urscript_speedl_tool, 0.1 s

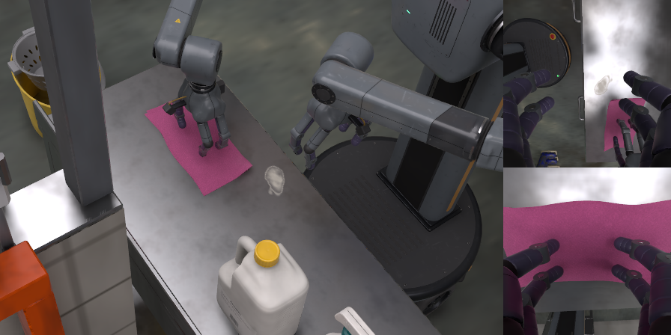R -9 1579 1185, 0 100 0, -54 0 84, 74, tips 22 -47 176, 22 47 176, -22 46 176, -22 -46 176. L 260 1413 1046, 0 100 -1, -84 0 -55, 99, tips 22 59 176, 22 -59 176, -22 -59 176, -22 59 176. Camera 2453, 6 82 57, 100 -7 0

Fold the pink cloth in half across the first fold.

speedl(in_tool([0.000, -0.001, 0.032, 0.00, 0.00, 0.00]), a=5) # right
rq_move(130) # right
set_thumb([0.000, 0.000, 0.000]) # right
set_index([0.000, 0.000, 0.000]) # right
set_middle([0.000, 0.000, 0.000]) # right
set_ring([0.000, 0.000, 0.000]) # right
speedl(in_tool([0.006, -0.003, 0.002, 0.00, 0.00, 0.00]), a=5) # left
rq_move(87) # left
set_thumb([0.000, 0.000, 0.000]) # left
set_index([0.000, 0.000, 0.000]) # left
set_middle([0.000, 0.000, 0.000]) # left
set_ring([0.000, 0.000, 0.000]) # left
